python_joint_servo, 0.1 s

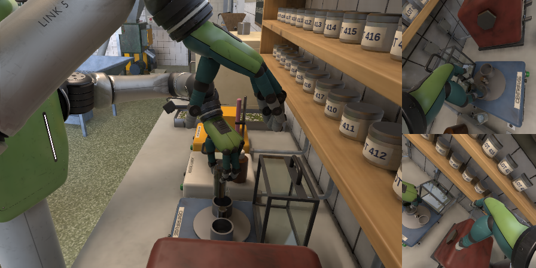R joints 104 16 -62 78 76 -94 32, 585 0 426, 0 0 -100, 88 47 0, 96, tips 15 -12 123, 21 106 124, 4 106 125, -13 107 122, -28 104 102. L joints 79 61 -68 118 75 -70 27, 510 198 194, 0 0 -100, -86 51 0, 26, tips 16 -25 124, 24 -66 125, 6 -67 125, -10 -43 56, -22 -42 51. Camera 685 -358 577, -34 84 -43, 93 38 0
right.servo_j([1.821, 0.284, -1.075, 1.358, 1.322, -1.636, 0.561])
right.gripper.move(0.096)
right.move_thumb(0.015, -0.012, 0.123)
right.move_index(0.021, 0.106, 0.124)
right.move_middle(0.004, 0.106, 0.125)
right.move_ring(-0.013, 0.107, 0.122)
right.move_little(-0.028, 0.104, 0.102)
left.servo_j([1.378, 1.061, -1.185, 2.067, 1.302, -1.224, 0.475])
left.gripper.move(0.026)
left.move_thumb(0.016, -0.025, 0.124)
left.move_index(0.024, -0.066, 0.125)
left.move_middle(0.006, -0.067, 0.125)
left.move_ring(-0.010, -0.043, 0.056)
left.move_little(-0.022, -0.042, 0.051)

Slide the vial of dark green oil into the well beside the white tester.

left.servo_j([1.373, 1.052, -1.188, 2.050, 1.298, -1.218, 0.466])
left.gripper.move(0.011)
left.move_thumb(0.017, -0.047, 0.118)
left.move_index(0.022, -0.055, 0.122)
left.move_middle(0.005, -0.055, 0.121)
left.move_ring(-0.011, -0.043, 0.056)
